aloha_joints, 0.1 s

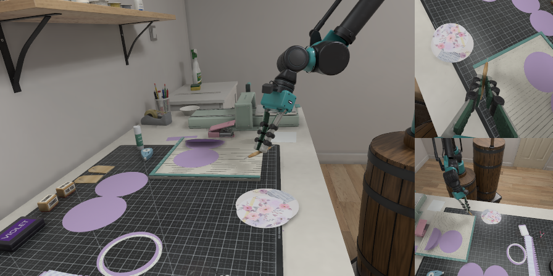R joints -63 19 139 18 64 -36, 431 539 85, -4 52 -85, 100 8 0, 8. Camera -149 1057 395, 81 -48 -34, -53 -84 -9
[-1.091, 0.329, 2.431, 0.317, 1.110, -0.630, 0.07]

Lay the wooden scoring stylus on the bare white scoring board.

[-1.079, 0.381, 2.417, 0.253, 1.056, -0.489, 0.05]
